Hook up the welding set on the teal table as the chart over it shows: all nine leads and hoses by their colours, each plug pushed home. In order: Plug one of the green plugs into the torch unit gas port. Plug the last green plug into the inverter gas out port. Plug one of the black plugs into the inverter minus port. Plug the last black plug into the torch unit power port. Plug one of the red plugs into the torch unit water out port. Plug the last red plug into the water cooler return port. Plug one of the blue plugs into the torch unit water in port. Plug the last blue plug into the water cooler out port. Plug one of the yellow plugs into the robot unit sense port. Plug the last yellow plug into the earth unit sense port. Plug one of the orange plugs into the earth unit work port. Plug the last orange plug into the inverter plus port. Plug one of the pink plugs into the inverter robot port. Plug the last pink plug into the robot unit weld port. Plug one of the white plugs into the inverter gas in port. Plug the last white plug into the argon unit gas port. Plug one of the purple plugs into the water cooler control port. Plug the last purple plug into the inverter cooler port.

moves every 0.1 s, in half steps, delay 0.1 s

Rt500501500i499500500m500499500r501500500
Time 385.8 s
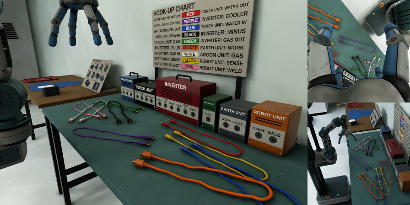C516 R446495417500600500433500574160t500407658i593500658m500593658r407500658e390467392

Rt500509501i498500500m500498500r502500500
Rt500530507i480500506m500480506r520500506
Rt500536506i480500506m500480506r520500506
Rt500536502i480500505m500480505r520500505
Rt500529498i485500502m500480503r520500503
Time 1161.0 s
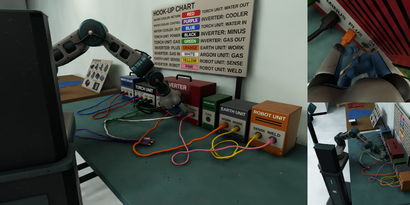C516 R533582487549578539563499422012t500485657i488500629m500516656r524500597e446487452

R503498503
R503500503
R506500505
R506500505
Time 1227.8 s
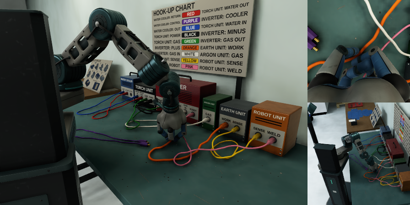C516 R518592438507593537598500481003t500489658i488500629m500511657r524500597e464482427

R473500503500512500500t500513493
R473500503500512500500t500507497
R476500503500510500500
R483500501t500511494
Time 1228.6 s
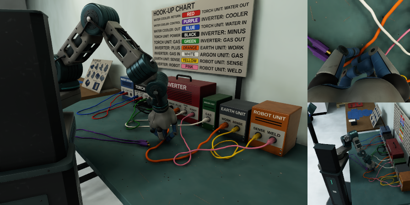C516 R511592439511593536595501470002t500491657i488500629m500512657r524500597e459479428

Rt500492499m500505500
Rt500492499
Rt500491500m500505500
Rt500493501m500506500
Rt500495501m500506501
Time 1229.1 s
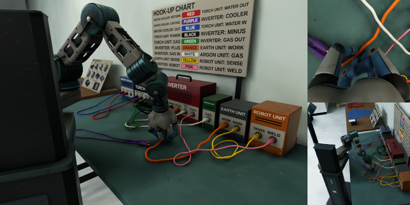C516 R511592439511593536595501470015t500483657i488500629m500516657r524500597e459479428

hold
hold
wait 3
R495500503
R489500503
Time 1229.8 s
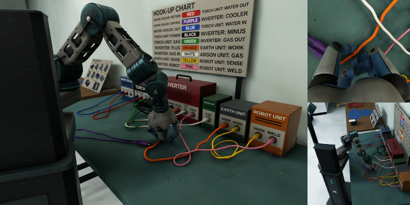C516 R511592439511593536595501470025t500477658i488500629m500521658r524500597e459479428

R486500504
R488500505m500501500
R486498506
R485492505
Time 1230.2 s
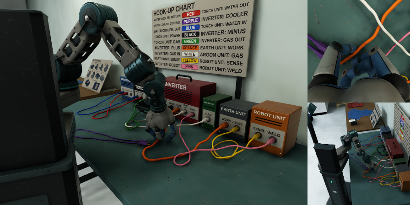C516 R509592440511593536595500470026t500477658i488500629m500522658r524500597e456478429

R486474504e475488507
R488462505
R492472503
R497488500
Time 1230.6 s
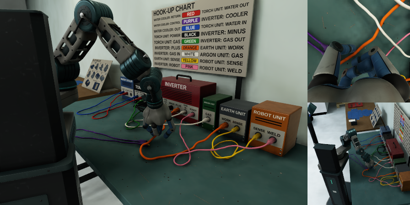C516 R506587441511593536595500470026t500477658i488500629m500523658r524500597e452475430

hold
hold
hold
R494478500
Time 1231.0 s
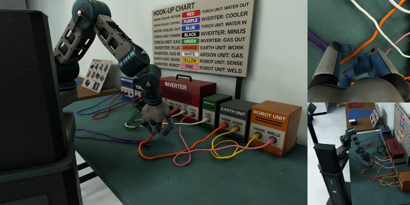C516 R505586441511593536595501470026t500477658i488500629m500523658r524500597e451474431

R489458501500504500500
R483458501500518500500
R482472502501530499500
R479478503503538500500
